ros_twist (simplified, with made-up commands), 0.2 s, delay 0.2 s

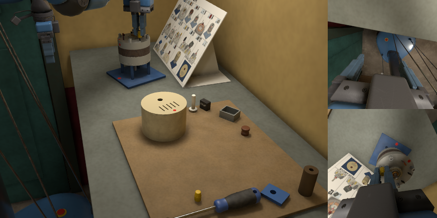R 478 174 1041, -1 0 -100, -85 53 1, 14. L 161 212 977, 0 0 -100, 0 -100 0, 94. Base. Camera 246 -959 1406, 23 83 -51, 96 -28 -1

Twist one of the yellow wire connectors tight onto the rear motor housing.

right_twist: {linear: {x: 0.000, y: 0.000, z: 0.000}, angular: {x: 0.00, y: 0.00, z: 0.00}}
right_gripper: {position: 0.029}
left_twist: {linear: {x: 0.000, y: 0.000, z: 0.000}, angular: {x: 0.00, y: 0.00, z: 0.00}}
left_gripper: {position: 0.094}
cmd_vel: {linear: {x: 0.000, y: 0.000}, angular: {z: 0.00}}
